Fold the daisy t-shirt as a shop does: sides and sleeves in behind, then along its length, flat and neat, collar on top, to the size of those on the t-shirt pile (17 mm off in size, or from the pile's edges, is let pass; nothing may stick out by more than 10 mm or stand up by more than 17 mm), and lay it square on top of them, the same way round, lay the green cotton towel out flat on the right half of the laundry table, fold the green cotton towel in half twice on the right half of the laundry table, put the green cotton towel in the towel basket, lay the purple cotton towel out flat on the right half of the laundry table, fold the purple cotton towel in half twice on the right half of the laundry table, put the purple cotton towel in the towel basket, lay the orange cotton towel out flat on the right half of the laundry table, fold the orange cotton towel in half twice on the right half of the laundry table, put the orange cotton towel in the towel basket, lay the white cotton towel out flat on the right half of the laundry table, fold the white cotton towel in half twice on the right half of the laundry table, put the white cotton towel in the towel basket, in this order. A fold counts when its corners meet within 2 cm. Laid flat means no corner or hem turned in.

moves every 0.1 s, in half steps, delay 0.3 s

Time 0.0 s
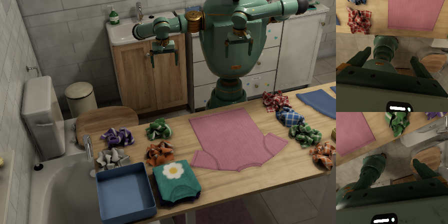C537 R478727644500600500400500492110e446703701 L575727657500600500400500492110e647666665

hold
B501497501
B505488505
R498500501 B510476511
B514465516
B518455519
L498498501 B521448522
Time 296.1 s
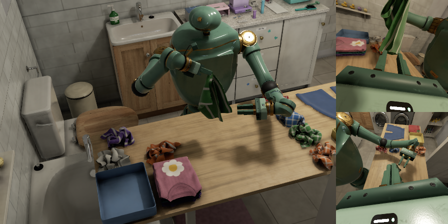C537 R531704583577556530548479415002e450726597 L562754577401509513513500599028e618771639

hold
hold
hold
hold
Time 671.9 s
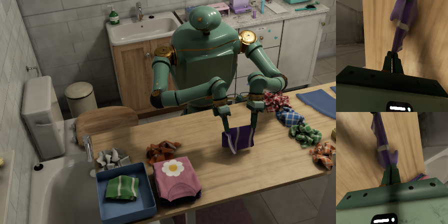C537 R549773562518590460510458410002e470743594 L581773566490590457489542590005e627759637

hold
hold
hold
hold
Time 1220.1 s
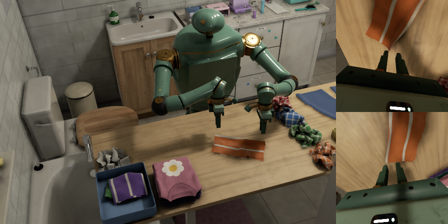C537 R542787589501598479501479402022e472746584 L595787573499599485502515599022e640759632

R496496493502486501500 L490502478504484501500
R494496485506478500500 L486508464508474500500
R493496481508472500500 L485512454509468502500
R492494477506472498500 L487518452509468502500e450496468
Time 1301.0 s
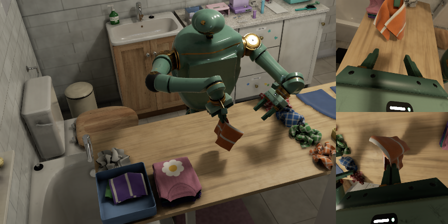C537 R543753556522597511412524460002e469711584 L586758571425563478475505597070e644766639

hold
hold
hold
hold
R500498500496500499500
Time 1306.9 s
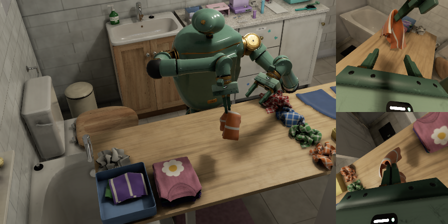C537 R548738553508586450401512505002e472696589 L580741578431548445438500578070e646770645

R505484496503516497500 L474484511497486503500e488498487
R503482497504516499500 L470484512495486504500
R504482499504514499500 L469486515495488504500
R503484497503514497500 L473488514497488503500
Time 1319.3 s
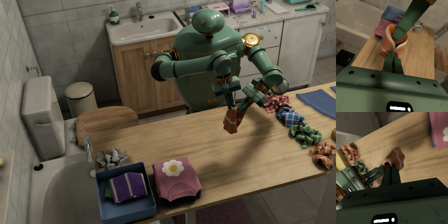C537 R550730550521596483403519485002e476700587 L558739553427559466458500591004e623754621

hold
L501500502500500500509
hold
hold
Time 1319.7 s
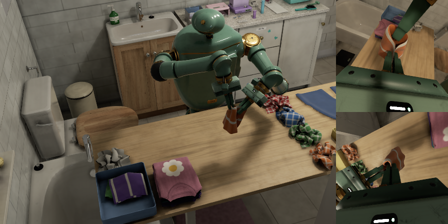C537 R550730550521596483403519485002e476700587 L558739553426559466458499591004e623754621

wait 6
L502498501499500498500
L507498502501502496500
L511498503502504493500
L514496504504504493500
L516494504504504491500
L518494503504504491500
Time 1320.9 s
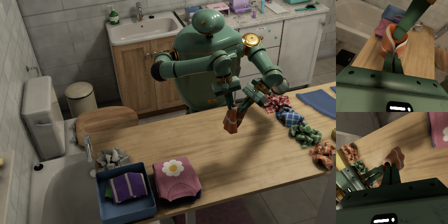C537 R550730550521596483403519485002e476700587 L558739553427560467459500591005e623753621

L518496505506504490500
L518496505506504490500
L518496505504504491500
L518496505503504489500
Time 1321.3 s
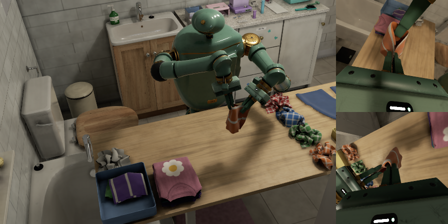C537 R550730550521596483403519485002e476700587 L561738554430565471462500592005e625748620

L519496503503504489500
L519496503505504488500
L519496503505504488500
L520496505503504487500
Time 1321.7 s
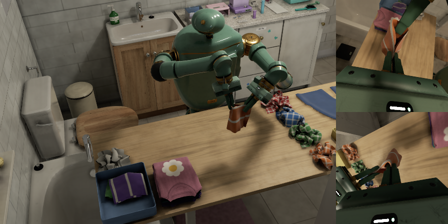C537 R551730550521596483403519485002e476700587 L565737555434571475465500594005e626744619

L520494505503504487509
L520494505505504488500
L516492504504504491500
L511496503502502493500
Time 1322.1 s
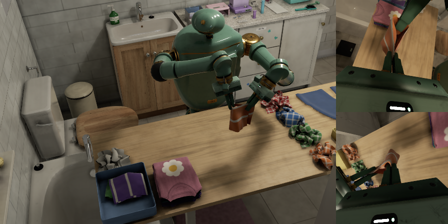C537 R551730550522596483403519485002e476700587 L568736555438576479468500595005e627738618

L507498502
hold
L506498500499500498500
hold
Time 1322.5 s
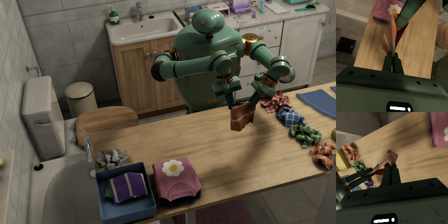C537 R551730550522596483403519485002e476700587 L570735556443580483471499596005e627734618

hold
L502500501
hold
hold
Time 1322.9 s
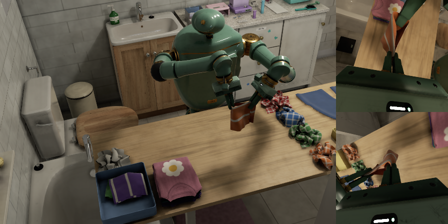C537 R551730550522596483403519485002e476700587 L570735556443581483471499596005e627733618

L500504500499498502500
L496508499498498507500
L491510498497498511500
L487510497496498514500
L485512498494498514500
L483512499494498516500
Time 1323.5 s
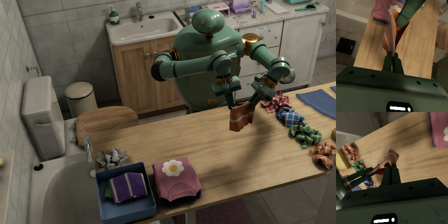C537 R550730550521596483403519485002e476700587 L570736556440578482470499596005e627735618

L482512497494498516500
L484512496494498516500e489542505
L489510499495498512500e489534505
L492506500498498507500
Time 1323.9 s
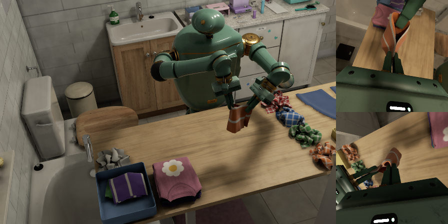C537 R550730550521596483403519485002e476700587 L566739555433571478469500595005e627743619

L494502502499498504500
hold
hold
hold
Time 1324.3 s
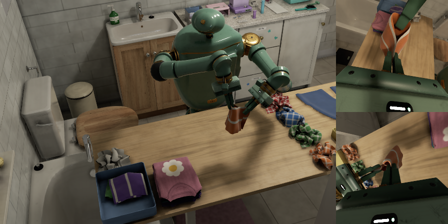C537 R550730550521596483403519485002e476699587 L564741554428565476468500595005e625750620

hold
R501498502500496500500 L498498501500500500514
R500498500502492501500 L498498501500500500511
R498500501504486501500 L494496500
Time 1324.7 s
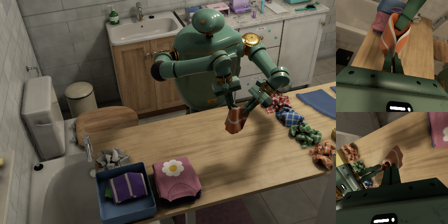C537 R550730550521596483403519485002e476699587 L564741554427564475467499595005e625750621

R499500502504482501500 L491494498
R499498502504480501500 L491494498
R501498504505480503500 L491494498
R501498504505480503500 L494494500
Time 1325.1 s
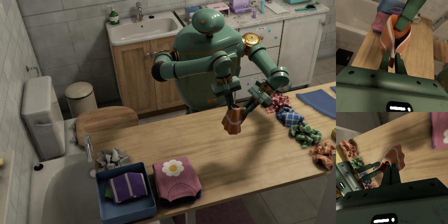C537 R550730550522597486404518478002e476700587 L563740554427564475467499595016e625750620

R501500502505480503500 L494494500
R501500502505480503500 L493494498
R500500500504480501500 L495494497
R500498500504480501500 L496496499
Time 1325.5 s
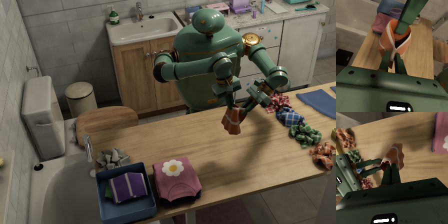C537 R550729550522597493408518465002e478701587 L562739553427564475467499595016e624749620

R499498502505480503500 L496496499
R499498504505480503500 L496494499
R501498502504480501500
R498498501504484501500
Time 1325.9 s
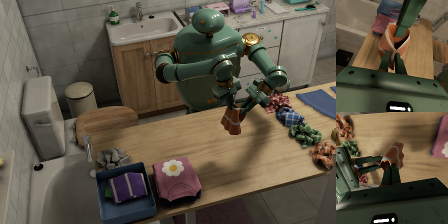C537 R550730550521598500414519452002e481702586 L560739553427564475467499595016e623748619

R499500502502490501500 L498498501
hold
R499498502500498500500
hold
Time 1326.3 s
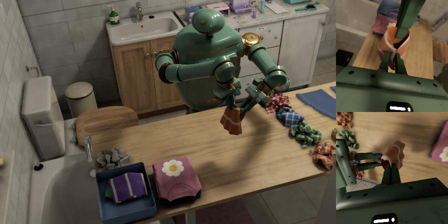C537 R550730550520598506421519442002e484702586 L560738552427564475467499595016e622747619

hold
hold
hold
hold
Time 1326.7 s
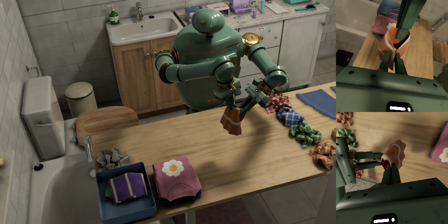C537 R550730550519598507422520441002e485702586 L560738552427564475467499595016e622747619

hold
hold
hold
L502498501500500500526
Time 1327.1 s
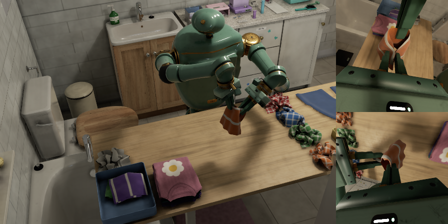C537 R550730550519598507422519441002e485702586 L560738552427564475467499595016e622747619

L504498501
L504500501
L504500501
L504500501
hold
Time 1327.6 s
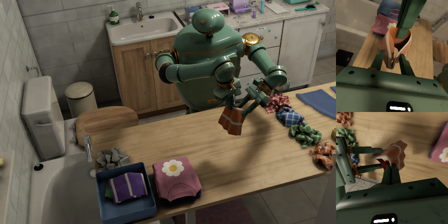C537 R550730550519598507422519441002e485702586 L561738552427564475467499595042e622747619

L502500499
L502500499
hold
hold
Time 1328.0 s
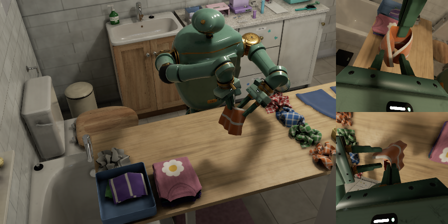C537 R550730550519598507422519441002e485702586 L561738552427564475467499595042e623747619

hold
hold
hold
hold
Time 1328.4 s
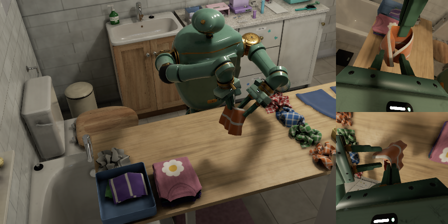C537 R550730550519598507422519441002e485702586 L562738552427564475467499595042e623747619

hold
hold
hold
hold
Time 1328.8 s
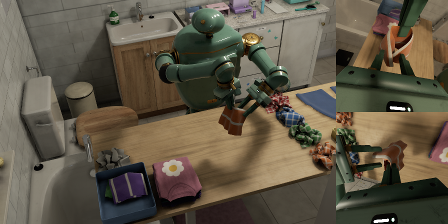C537 R550730550519598507422519441002e485702586 L562738552427564475467499595042e623747619

hold
hold
hold
hold
hold
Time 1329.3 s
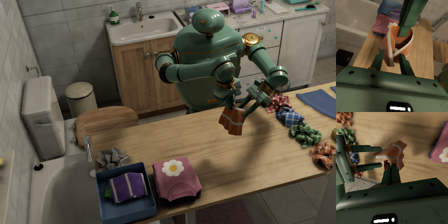C537 R550730550519598507422519441002e485702586 L562738552427564475467499595042e623747619

hold
hold
L505498503
L509498504
L513500503
L511500503
L507500502
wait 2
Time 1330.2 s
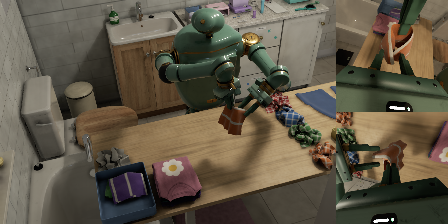C537 R550730550519598507422519441002e485702586 L563738552427564475467499594042e624747619

L501498502499500498496
hold
hold
L499498502500500500496
hold
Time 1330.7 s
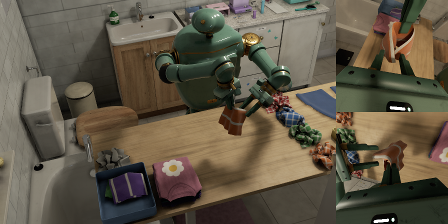C537 R550730550519598507422519441002e485702586 L564738552428564475467499595042e624747619

L500498500500500500496
L500500500
L499500502500500500496
L499498502
